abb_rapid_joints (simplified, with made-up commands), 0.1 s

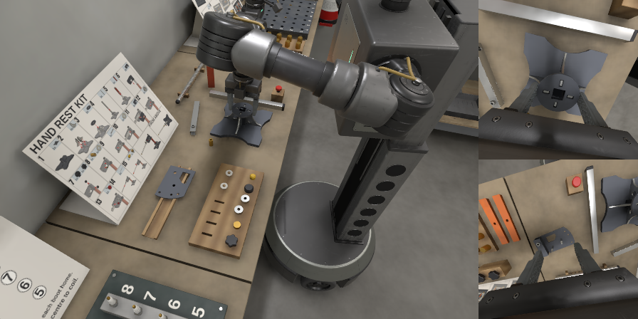R joints 123 48 -111 137 -77 18 -172, 389 -300 189, 0 0 -100, 19 98 1, 60. L joints 103 -8 -108 104 -68 7 98, 405 -40 73, 0 0 -100, -97 24 0, 75. Torso joints 704. Base. Camera 351 769 771, 5 -64 -77, -100 -9 1
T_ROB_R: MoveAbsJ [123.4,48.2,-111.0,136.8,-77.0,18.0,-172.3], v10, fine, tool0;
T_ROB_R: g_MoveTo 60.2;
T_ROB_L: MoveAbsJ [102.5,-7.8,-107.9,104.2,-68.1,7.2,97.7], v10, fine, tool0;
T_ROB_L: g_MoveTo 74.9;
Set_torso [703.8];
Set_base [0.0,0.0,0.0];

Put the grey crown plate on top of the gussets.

T_ROB_L: MoveAbsJ [102.3,-7.8,-108.1,104.0,-68.0,6.9,97.6], v10, fine, tool0;
T_ROB_L: g_MoveTo 66.1;
